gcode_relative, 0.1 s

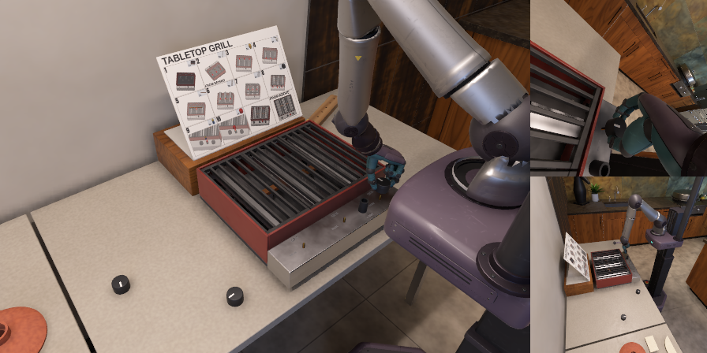R 331 -118 131, -18 5 -98, -26 -96 0, 30, tips 15 23 124, 23 68 125, 7 69 125, -10 43 56, -22 42 51. Base. Camera -126 641 833, 61 -48 -64, -62 -79 1

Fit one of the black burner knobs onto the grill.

G91 G1 X0.6 Y-1.6 Z-3.4 A0.0 B0.0 C0.0 S15.5
